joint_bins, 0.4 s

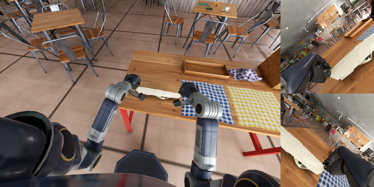R joints 14 5 -18 118 7 -64 -5, 507 -150 162, 38 6 -92, 91 16 38, 0, tips 12 43 124, 23 47 125, 5 52 127, -12 45 121, -28 49 110. L joints 37 9 -51 117 0 -64 8, 508 118 160, 37 -6 -93, -91 16 -38, 0, tips 16 -44 123, 22 -55 126, 4 -53 124, -12 -48 120, -27 -51 109. Torso joints 590. Base. Head 12 54. Camera 105 15 661, 57 12 -81, 20 -98 0

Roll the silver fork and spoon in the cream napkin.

127 130 128 127 127 126 130 0 128 128 128 128 128 128 128 128 128 128 128 128 128 128 128 127 130 129 127 129 127 129 0 128 128 128 128 128 128 128 128 128 128 128 128 128 128 128 128 128 128 128 128 128
